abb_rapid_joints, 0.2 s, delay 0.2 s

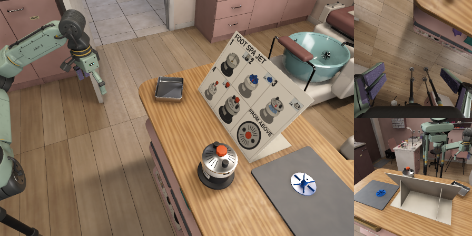R joints -69 104 60 102 -112 -115 -42, 638 125 141, 0 0 -100, 0 -100 0, 120. Torso joints 562. Base. Camera 362 -576 752, 47 44 -76, 69 -72 0
MoveAbsJ [-69.4,103.6,59.9,102.3,-111.6,-115.2,-41.5], vmax, fine, tool0;
g_MoveTo 120.0;
Set_torso [562.1];
Set_base [0.0,0.0,0.0];

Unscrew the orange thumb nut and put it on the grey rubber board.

MoveAbsJ [-69.4,103.4,59.9,102.5,-111.5,-115.2,-41.6], vmax, fine, tool0;
Set_torso [573.4];
